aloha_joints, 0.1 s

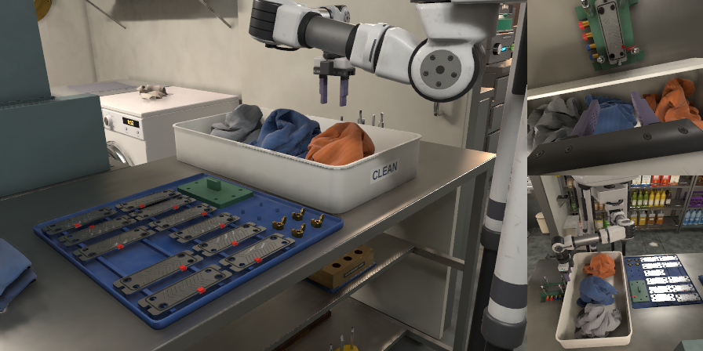R joints 8 103 91 93 77 88 10, 554 -442 171, 0 0 -100, -94 35 0, 56. Torso joints 657. Base. Camera 205 821 403, 39 -86 -33, -91 -40 -3
[0.133, 1.795, 1.589, 1.623, 1.351, 1.542, 0.173, 0.51, 0.657, 0.000, 0.000, 0.000]

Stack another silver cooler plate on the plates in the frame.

[-0.028, 1.809, 1.557, 1.703, 1.333, 1.559, 0.250, 0.51, 0.657, 0.000, 0.000, 0.000]
